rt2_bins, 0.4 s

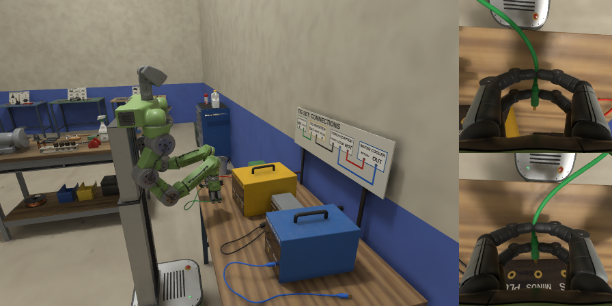R 347 -59 75, 0 0 -100, -7 100 0, 0, tips 18 -10 131, 18 5 131, -18 11 130, -18 -13 130. L 342 138 75, 0 0 -100, -4 100 0, 0, tips 19 8 132, 18 -7 131, -18 -12 130, -18 12 130. Base. Camera 173 -1377 877, 19 92 -35, 98 -21 -2

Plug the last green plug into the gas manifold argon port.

0 135 140 127 128 128 128 255 128 128 128 128 128 128 128 128 128 128 128 128 161 137 127 128 128 128 254 128 128 128 128 128 128 128 128 128 128 128 128 128 128 128
